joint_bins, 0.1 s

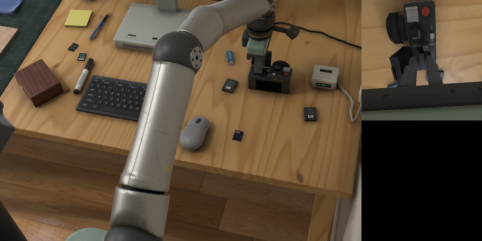R joints -2 56 -21 61 19 66 71, 703 -105 815, 0 0 -100, -100 0 0, 16. Torso joints 419. Camera -358 -312 1934, 58 25 -78, 29 -95 -10

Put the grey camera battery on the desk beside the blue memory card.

128 128 128 128 128 127 128 38 128
